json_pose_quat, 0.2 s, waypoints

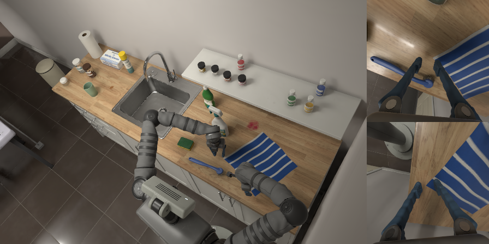R 406 -116 980, 3 -2 -100, 88 48 1, 34. L 487 156 972, 0 0 -100, 46 -89 0, 34. Camera 1 -478 2527, 28 51 -81, 65 -73 -23
{"right": {"position": [0.406, -0.116, 0.980], "rotation": [0.015, 0.512, 0.859, 0.000], "gripper": 0.034}, "left": {"position": [0.487, 0.156, 0.972], "rotation": [0.001, 0.971, 0.237, 0.001], "gripper": 0.034}}

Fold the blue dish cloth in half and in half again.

{"right": {"position": [0.400, -0.117, 0.970], "rotation": [-0.001, 0.519, 0.854, -0.002]}}
